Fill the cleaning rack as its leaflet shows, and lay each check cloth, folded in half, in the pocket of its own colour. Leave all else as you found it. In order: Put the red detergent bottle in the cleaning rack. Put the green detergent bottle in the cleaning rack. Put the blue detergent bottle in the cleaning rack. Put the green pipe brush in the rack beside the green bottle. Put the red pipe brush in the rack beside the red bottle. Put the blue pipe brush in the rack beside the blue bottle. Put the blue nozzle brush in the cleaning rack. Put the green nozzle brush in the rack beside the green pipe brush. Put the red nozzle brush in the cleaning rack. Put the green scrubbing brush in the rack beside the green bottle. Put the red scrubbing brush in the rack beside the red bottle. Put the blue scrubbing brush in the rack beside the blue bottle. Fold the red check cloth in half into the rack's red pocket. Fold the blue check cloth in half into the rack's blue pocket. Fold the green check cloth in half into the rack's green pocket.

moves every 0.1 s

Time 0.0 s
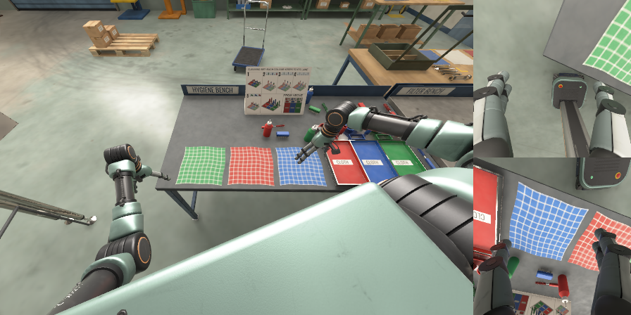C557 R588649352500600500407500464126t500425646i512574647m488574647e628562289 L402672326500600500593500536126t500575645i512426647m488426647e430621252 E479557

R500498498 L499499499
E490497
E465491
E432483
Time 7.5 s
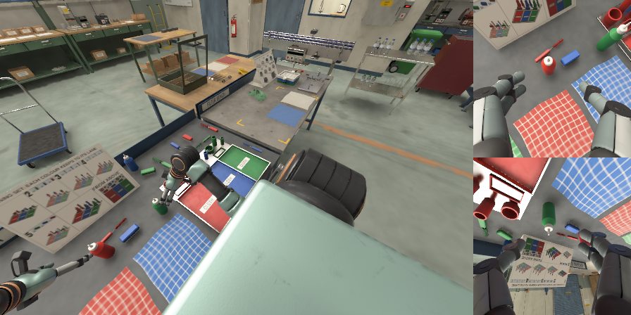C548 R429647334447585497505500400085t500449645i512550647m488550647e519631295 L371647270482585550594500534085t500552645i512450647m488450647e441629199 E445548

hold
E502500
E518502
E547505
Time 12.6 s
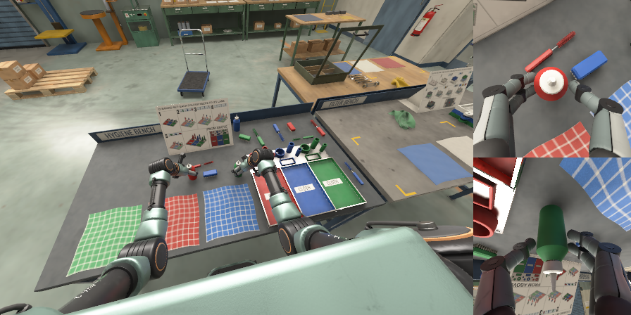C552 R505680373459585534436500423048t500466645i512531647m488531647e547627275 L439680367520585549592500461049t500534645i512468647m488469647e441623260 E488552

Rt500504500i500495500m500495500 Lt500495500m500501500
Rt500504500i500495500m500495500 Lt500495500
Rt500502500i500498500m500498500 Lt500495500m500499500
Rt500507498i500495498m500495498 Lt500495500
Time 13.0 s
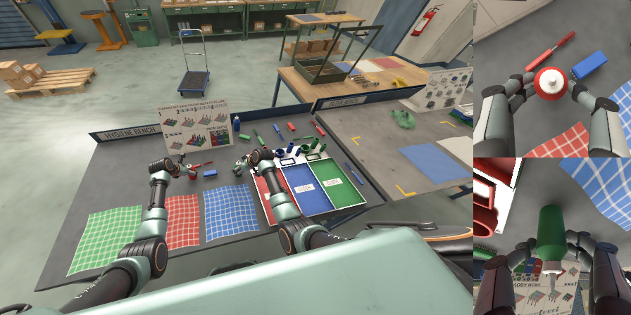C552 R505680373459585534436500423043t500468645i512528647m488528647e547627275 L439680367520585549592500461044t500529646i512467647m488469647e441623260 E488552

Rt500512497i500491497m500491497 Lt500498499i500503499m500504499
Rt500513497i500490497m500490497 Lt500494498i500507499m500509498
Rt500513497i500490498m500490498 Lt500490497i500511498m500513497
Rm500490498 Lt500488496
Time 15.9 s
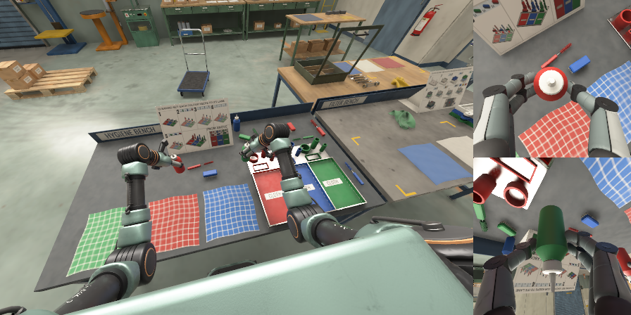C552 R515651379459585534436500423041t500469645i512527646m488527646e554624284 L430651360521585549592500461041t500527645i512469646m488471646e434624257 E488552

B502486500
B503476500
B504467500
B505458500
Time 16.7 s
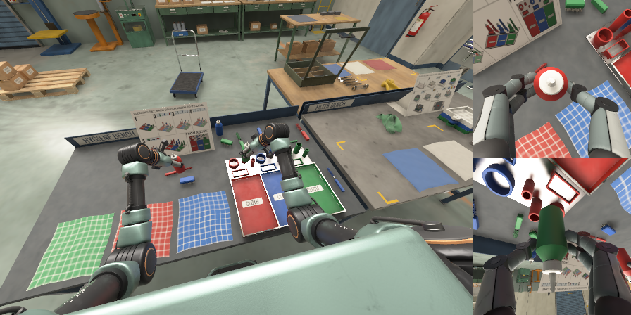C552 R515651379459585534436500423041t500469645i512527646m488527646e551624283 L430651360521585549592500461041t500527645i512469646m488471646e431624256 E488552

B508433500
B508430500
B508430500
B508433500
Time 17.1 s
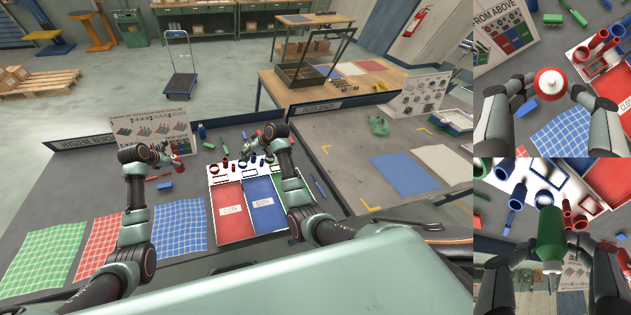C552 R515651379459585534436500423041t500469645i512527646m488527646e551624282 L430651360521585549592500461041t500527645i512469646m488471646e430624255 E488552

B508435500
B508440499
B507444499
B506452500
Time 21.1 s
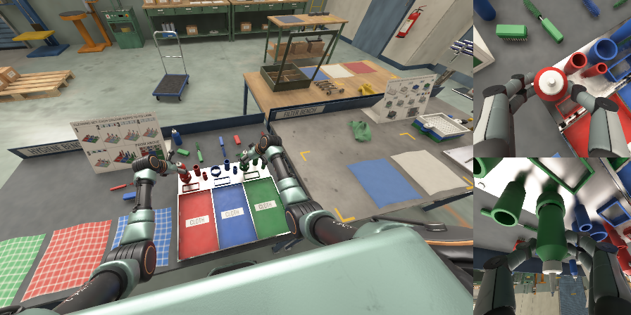C552 R513672384459585534436500423040t500469645i512527646m488527646e553622286 L429672365521585549592500461040t500527645i512469646m488471646e434624258 E488552

R501504498 L500504499
R500504499 L499504499
R500504499 L499504499
R500504499 L500504498
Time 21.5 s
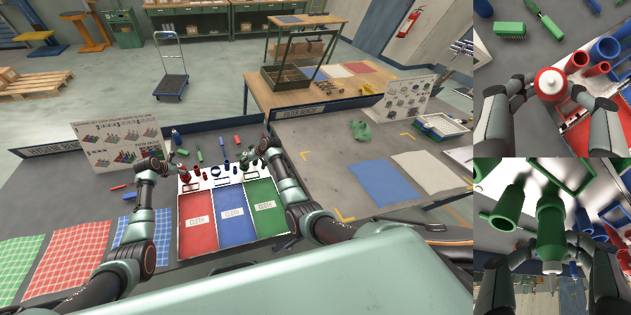C552 R513675384459585534436500423041t500469645i512527646m488527647e553622286 L429675365521585548592500461040t500527645i512469646m488471646e434624258 E488552

R500504498 L500504499
R500504498 L500504499
R500504498 L500504499
R500504499 L500504498
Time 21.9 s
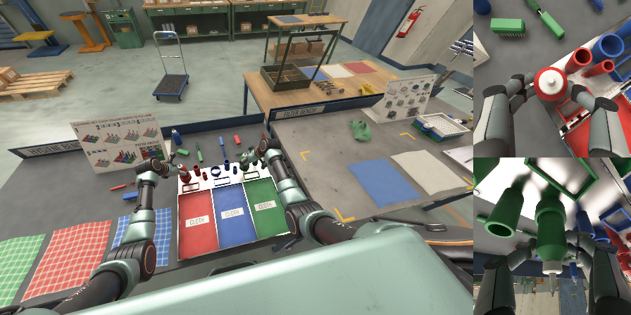C552 R513677384459585534436500423040t500469645i512527646m488527647e553622286 L429677365521585549592500461040t500527645i512469646m488471646e434624258 E488552

R500503499 L500504499
R500502499 L500502499
R500502499 L500501499
R500502498 L500502498
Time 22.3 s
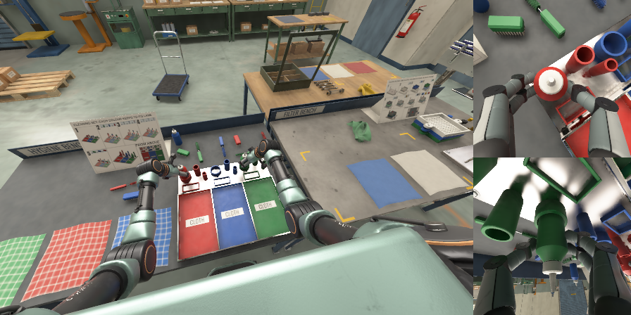C552 R513679384459585534436500423040t500469645i512527646m488527647e553622286 L429679365521585549592500461040t500527645i512469646m488471646e434623258 E488552

R500498499 L500498499
R500498499
L500499499
hold
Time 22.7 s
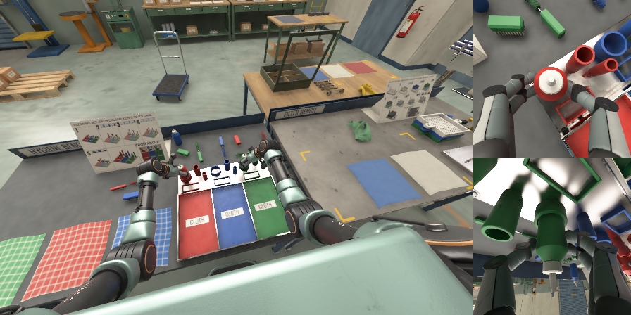C552 R513679384459585534436500423040t500469645i512527646m488527647e553622286 L429679365521585549592500461040t500527645i512469646m488471646e434623258 E488552

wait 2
Ri500491498 Lt500488497m500511498
R500499498t500506499i500496499m500495499 L499499499t500494498i500504499m500505499
Rt500499500i500501500m500501500 Lt500501500i500499500m500499500
Rt500498500i500502500m500502500 Lt500502500i500498500m500498500
Rt500497500i500503500m500503500 Lt500502500i500497500m500497500
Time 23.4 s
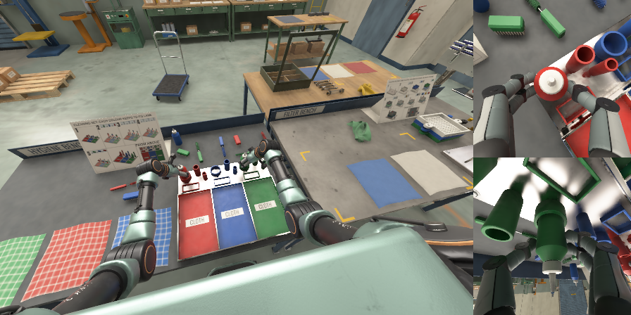C552 R513679384459585534436500423044t500467645i512528647m488529647e553622286 L428679365521585549592500461044t500530645i512468646m488470646e434623258 E488552

Rt500497500i500504500m500504500 Lt500503500i500496500m500496500
Rt500492500i500510500m500510500 Lt500510500i500492500m500492500
Li500495500
Rt500496500
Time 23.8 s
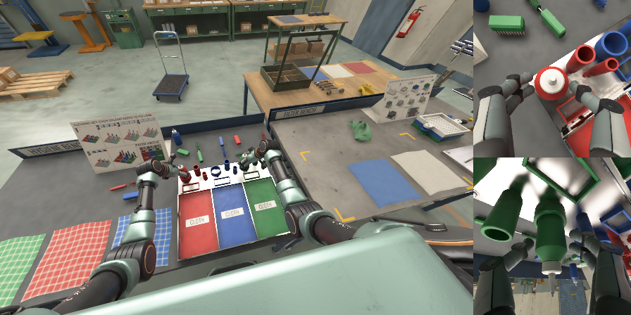C552 R513679384459585534436500423058t500461645i512536647m488537647e553622286 L428679365521585549592500461058t500537645i512462646m488463646e434623258 E488552

hold
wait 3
R501498499 L501498498
R504491497 L500494496
R508482493 L499490494
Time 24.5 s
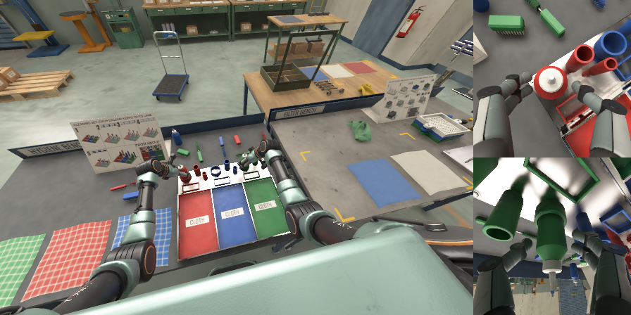C552 R514677384459585534436500423062t500460645i512538647m488539647e554623286 L429678364521585549592500461062t500540645i512462646m488461646e434624258 E488552

R513473489 L498484491
R517466486 L497480488
R520461485 L495477486
R522458486 L494476486
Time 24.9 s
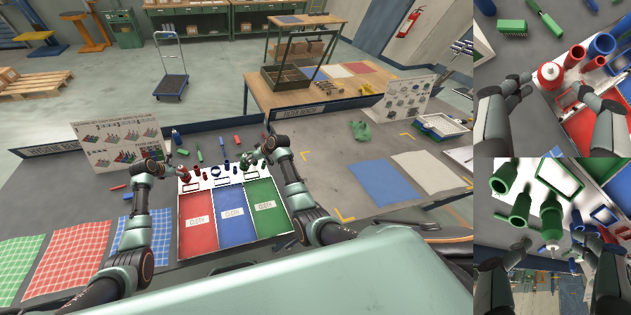C552 R521664379459585535436501423062t500460645i512538647m488539647e560625281 L427670360520585549592500461062t500540645i512462646m488461646e433626254 E488552

R525459491 L494476486
R529461495500501500500 L493475486
R534468502502505502500 L493475487
R537479507504509504500 L491476488
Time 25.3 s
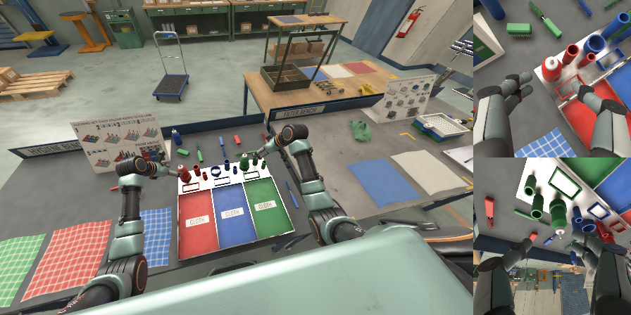C552 R533648377460584537433501425062t500460645i512538647m488539647e573624281 L424660354520585549592500461062t500540645i512462646m488461646e429627249 E488552

R537490510506512505500 L490475489
R535497512507513505500 L489475490
R533500513508514505500 L488476490
R533501513508515505500 L487476491
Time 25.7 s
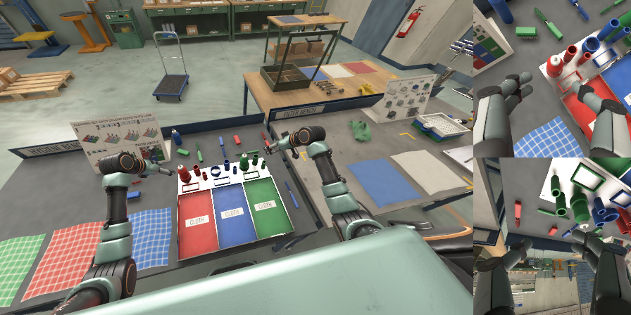C552 R548646383462577552421502439062t500460645i512538647m488539647e587621278 L419650350520585549592500461062t500540645i512462646m488461646e422626248 E488552

R533501513508515505500 L486476491
R533500513507515505500 L487475491
R529500511507513504500 L489478492
R525500509506511504500 L491482493
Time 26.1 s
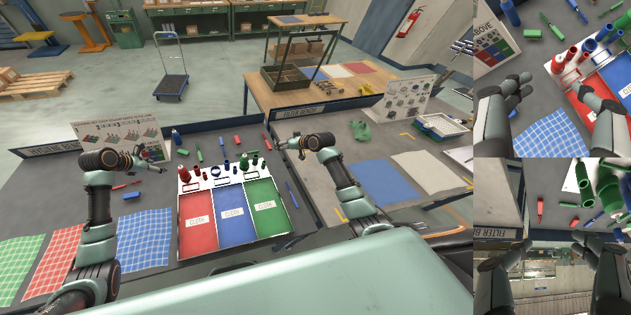C552 R561646389470568566410501457062t500460645i512538647m488539647e597618273 L414640347520585549592500461062t500540645i512462646m488461646e414623247 E488552

R518500506504508503500 L493487494
R511500504503505502500 L495491496
R505499502502503500500 L497495498
L499498498
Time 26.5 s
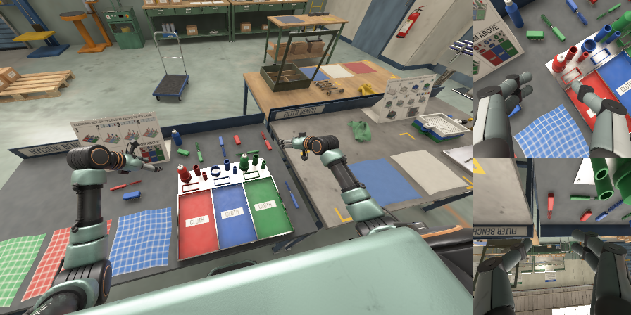C552 R567647392473564572406500465062t500460645i512538647m488539647e599617272 L412637346520585549592500461062t500540645i512462646m488461646e410622247 E488552

hold
hold
B500500501
B504504508
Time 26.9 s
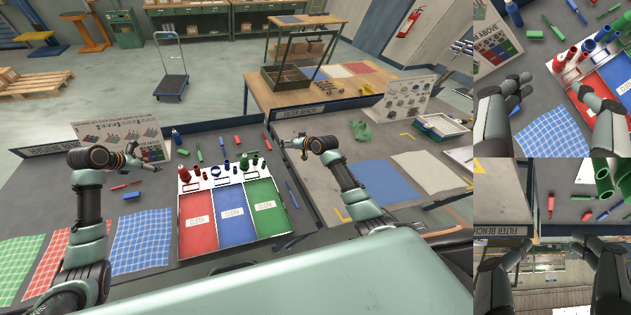C552 R567647392474564572406500466062t500460645i512538647m488539647e599617272 L412637346521585549592500461062t500540645i512462646m488461646e410622246 E488552

B511510520
R498499500 B519517534
B526523548
B530529559
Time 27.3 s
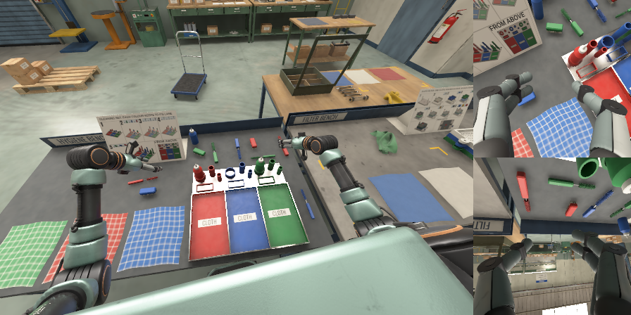C552 R566647392474564572406500465062t500460645i512538647m488539647e600617270 L411636346520585549592501461062t500540645i512462646m488461646e411622248 E488552

B534534568
B537537574
B538537574
B538537575
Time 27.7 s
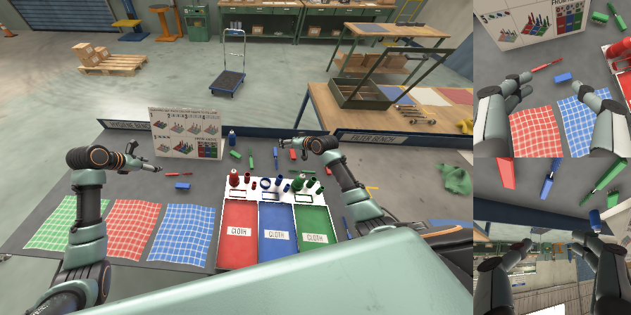C552 R567647392474564572406500466062t500460645i512538647m488539647e603617267 L412637345521585549592500461062t500540645i512462646m488461646e413622247 E488552

B535535570
B531531563
B527526552
B520519539
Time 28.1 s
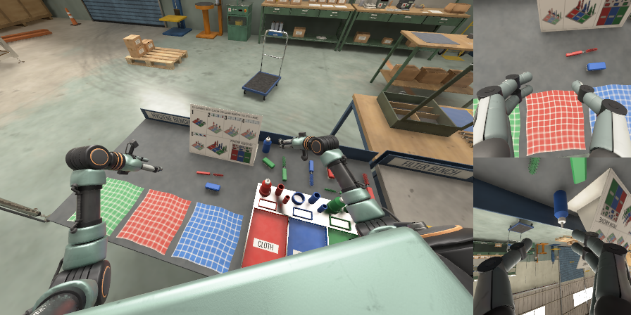C552 R568647391474565572406501466062t500460645i512538647m488539647e603617268 L413637345521585549592500461062t500540645i512462646m488461646e413622245 E488552

B513512525
B505504511
hold
hold
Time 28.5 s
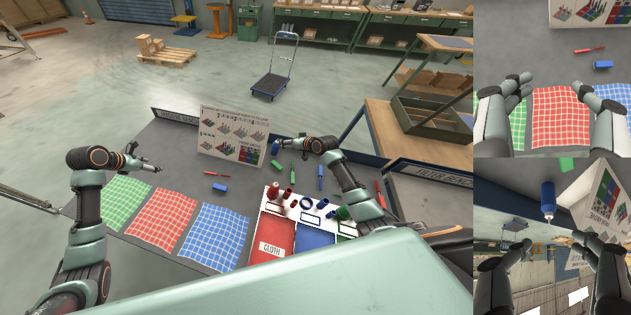C552 R568647391474564572406500466062t500460645i512538647m488539647e600617272 L412636345521585549592500461062t500540645i512462646m488461646e410622246 E488552

hold
hold
hold
hold
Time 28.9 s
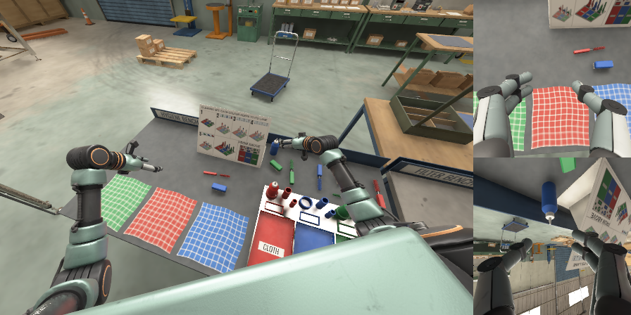C552 R567647392474565572406500466062t500460645i512538647m488539647e599617272 L412637346521585549592500461062t500540645i512462646m488461646e411622246 E488552

hold
hold
hold
L500499499
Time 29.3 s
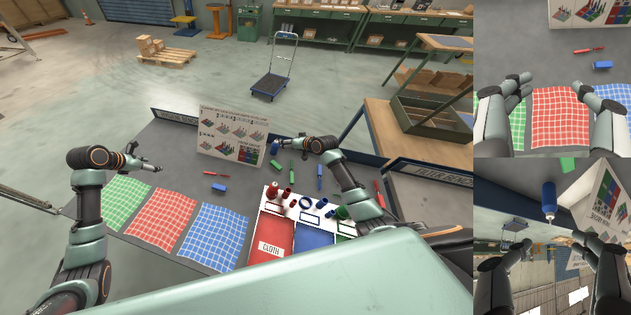C552 R567647392474564572406500466062t500460645i512538647m488539647e599617272 L412636346520585549592500461062t500540645i512462646m488461646e410622246 E488552

E492500
E469500
E440500
E419500
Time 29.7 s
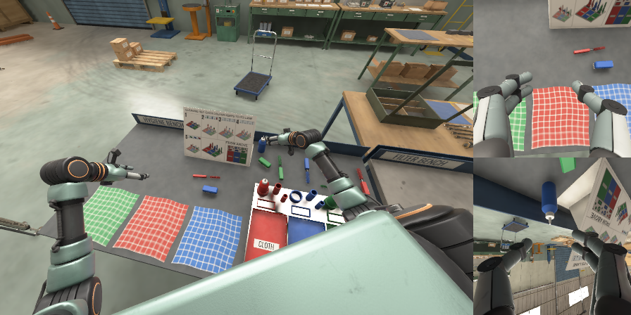C552 R543647400464564567412500452062t500460645i512538647m488539647e592617286 L396637331513585551597500475062t500540645i512462646m488461646e409622233 E479552

E419500
E441500
hold
hold
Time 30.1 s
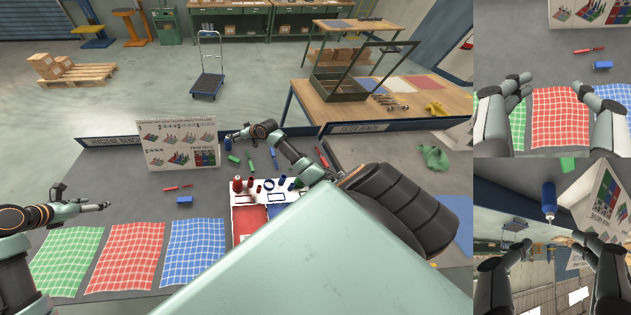C552 R501647405448564556426500432062t500460645i512538647m488539647e576617306 L375637303500585553600500499062t500540645i512462646m488461646e412622210 E465552

hold
hold
hold
hold
R499504500t500498500i500503500m500502500
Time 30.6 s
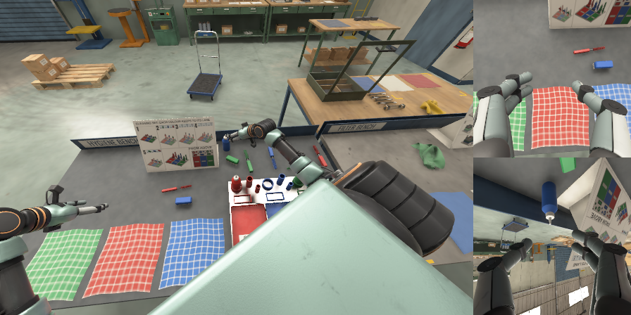C552 R500647405448564556427500432062t500460645i512538647m488539647e575617307 L374637302500585553600500500062t500540645i512462646m488461646e412622210 E465552

R498510502t500496500i500505500m500504500
R496516505i500504500
R495520507
R495524507
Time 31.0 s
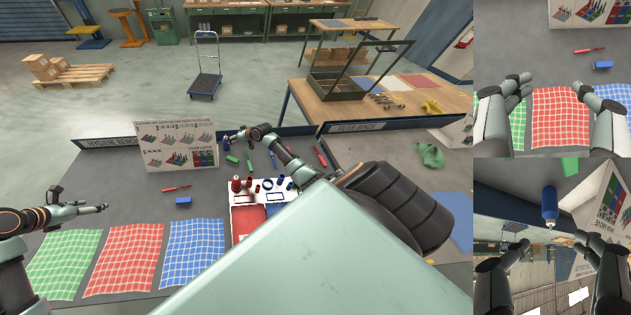C552 R498655408448564556427500432069t500456645i512543647m488542647e570619307 L374637302500585553600500500062t500540645i512462646m488461646e412622210 E465552

R494525507500501500500
R494527508
R493526509
R492524510
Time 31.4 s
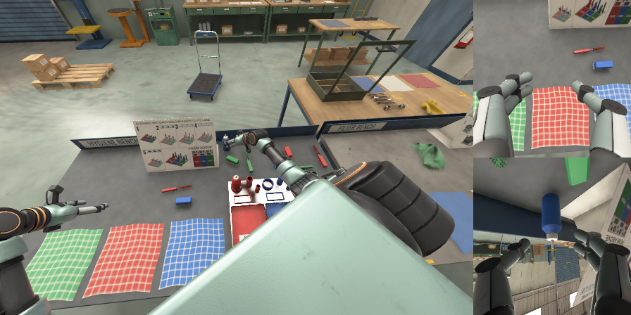C552 R495666412448565556427500432069t500456645i512543647m488543647e562621308 L375637302500585553600500500062t500540645i512462646m488461646e412622210 E465552

R489523512
R488521513
R487519514
R488517513
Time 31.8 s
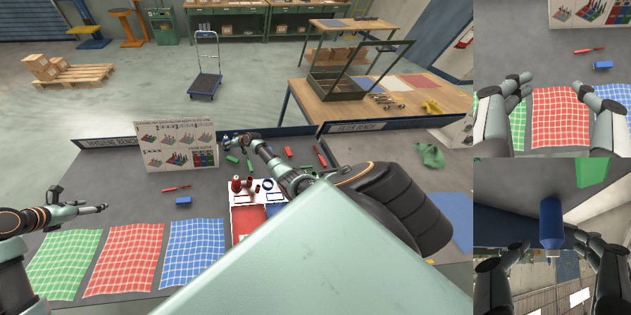C552 R489676418448564556427500432069t500456645i512543647m488543647e551619313 L375637302500585553600500500062t500540645i512462646m488461646e412622210 E465552

R490514511
R493510507
R496505504
R498502501
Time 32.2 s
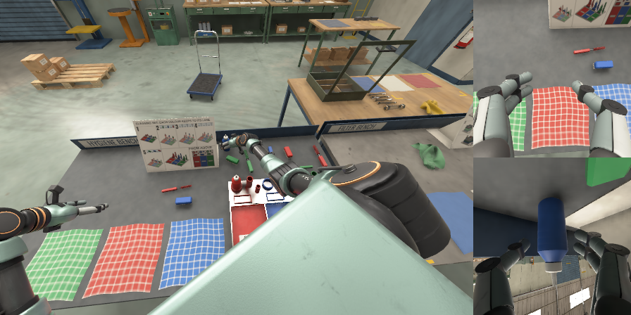C552 R486680421448564556427500432069t500456645i512543647m488543647e544616317 L375637302500585553600500500062t500540645i512462646m488461646e412622209 E465552

hold
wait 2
Rt500505500i500495500m500495500
hold
Rt500505500i500495500m500495500
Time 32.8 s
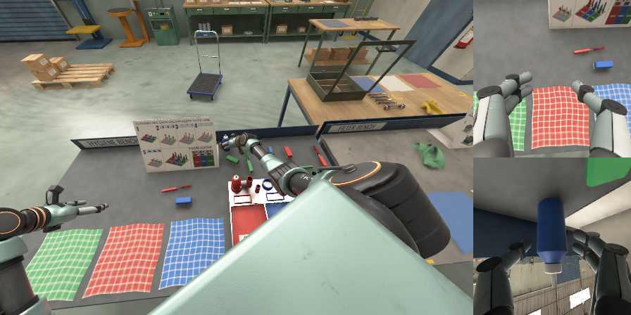C552 R486680421448565556426500432065t500458645i512541647m488541647e543616318 L375637302500585553600500500062t500540645i512462646m488461646e412622209 E465552

Rt500505500i500495500m500495500
Rt500505500i500495500m500495500
Rt500505500i500495500m500495500
Rt500505500i500495500m500495500
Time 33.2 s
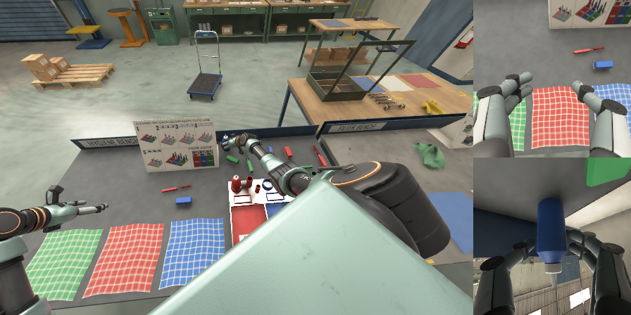C552 R486680421448565556426500432052t500465645i512534647m488534647e543616318 L375637302500585553600500500062t500540645i512462646m488461646e412622209 E465552

Rt500505500i500495500m500495500
Rt500505500i500495500m500495500
Rt500500501i500495500m500495500
Rt500499500i500495500m500499500
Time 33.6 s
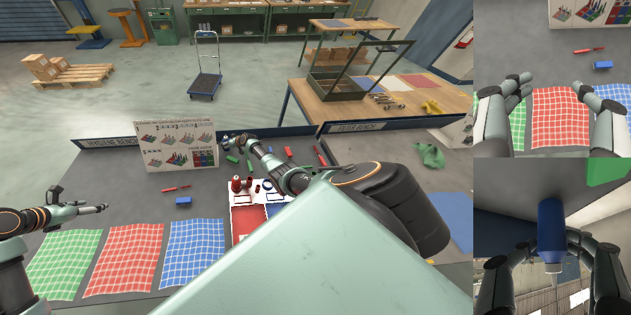C552 R486680421448565556426500432044t500468646i512529647m488530647e543616318 L375637302500585553600500500062t500540645i512462646m488461646e412622209 E465552

Rt500504499i500498499m500497499
Rt500510498i500496499m500495499
Rt500515496i500492498m500491498
Ri500491498m500490498
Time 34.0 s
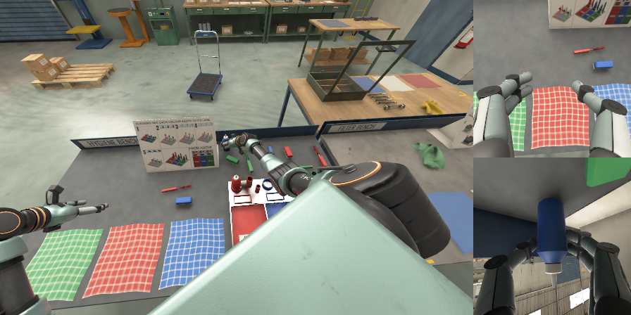C552 R486680421448565556426500432042t500470645i512528646m488529647e543616318 L375637302500585553600500500062t500540645i512462646m488461646e412622209 E465552

Rt500514497i500490498m500489498
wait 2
R502490497m500489497
R504481496
R508471493500501500500
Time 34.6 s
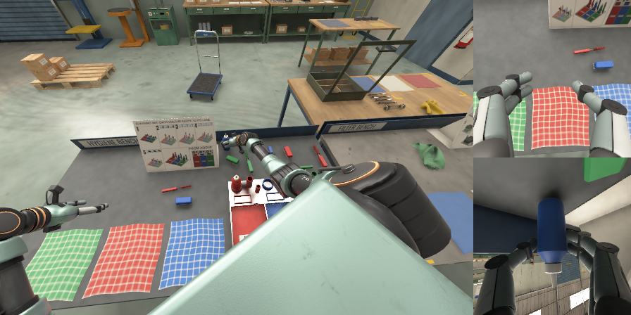C552 R487677420448565556426500432041t500470646i512528646m488529647e546617316 L375637302500585553600500500062t500540645i512462646m488461646e412622209 E465552

R511466490500502500500
R514464485501505500500
R517465481501508501500
R520468477500511501500
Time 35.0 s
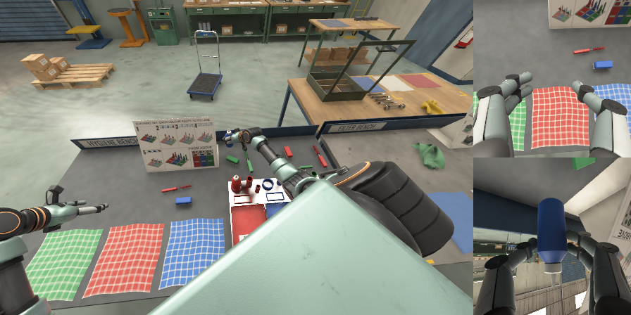C552 R493663415453564560422500438041t500470646i512528646m488529647e558621309 L375637302500585553600500500062t500540645i512462646m488461646e412622209 E465552

R522471475500514500500
R523476473500515500500
R523481472500515500500
R523487471500515500500
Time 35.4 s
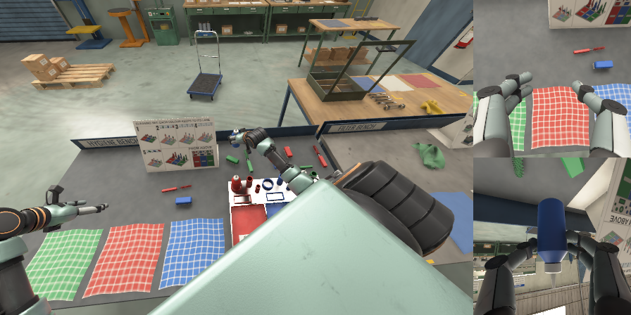C552 R503653404467565568410500456041t500470646i512528646m488529647e569623300 L375637302500585553600500500062t500540645i512462646m488461646e412622210 E465552

R522492472501516500500
R522496471501516500500
R522498470500515500500
R522498470500515500500
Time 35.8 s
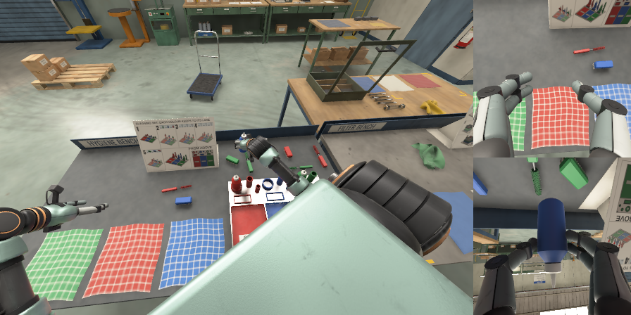C552 R512651392483564574403500477041t500470646i512528646m488529647e575625289 L374637302500585553600500500062t500540645i512462646m488461646e412622210 E465552

R522498470500516500500
R522498471500516500500
R521499471500515500500
R521499471500515500500
